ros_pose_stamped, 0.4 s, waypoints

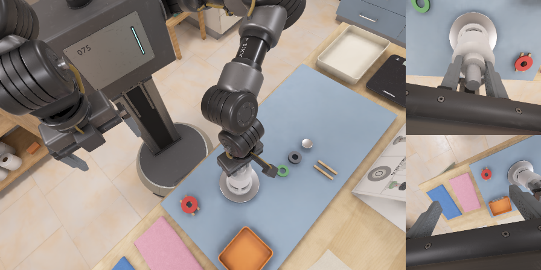R 441 -124 430, 0 0 -100, 0 100 0, 110. L 563 109 181, 0 0 -100, 0 -100 0, 35. Base. Camera 737 -41 840, -44 17 -88, 57 81 -12
right_pose: {position: {x: 0.4411, y: -0.1238, z: 0.4297}, orientation: {x: 0.000, y: -1.000, z: 0.000, w: 0.000}}
right_gripper: {position: 0.1100}
left_pose: {position: {x: 0.5635, y: 0.1090, z: 0.1812}, orientation: {x: 1.000, y: 0.001, z: -0.001, w: 0.000}}
left_gripper: {position: 0.0346}
base: {forward: 0.0000, left: 0.0000, turn_left: 0.000}

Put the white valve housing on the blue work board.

right_pose: {position: {x: 0.4412, y: -0.1239, z: 0.4297}, orientation: {x: 0.000, y: -1.000, z: 0.000, w: 0.000}}
left_pose: {position: {x: 0.5635, y: 0.1093, z: 0.1890}, orientation: {x: 1.000, y: 0.001, z: 0.000, w: 0.001}}
left_gripper: {position: 0.0279}
